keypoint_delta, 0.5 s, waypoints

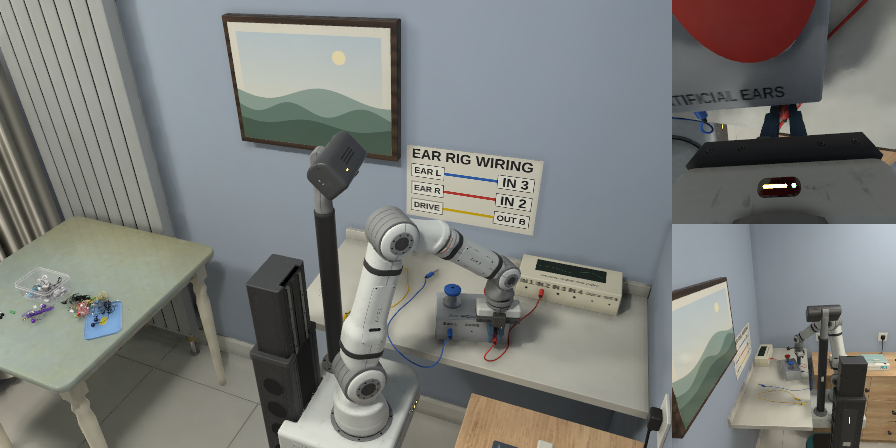R 368 1098 1132, 0 100 0, 99 0 -15, 13. Base. Camera 1144, -3 53 85, 100 6 0

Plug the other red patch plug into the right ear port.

R502501511512500500487500504 B500500500
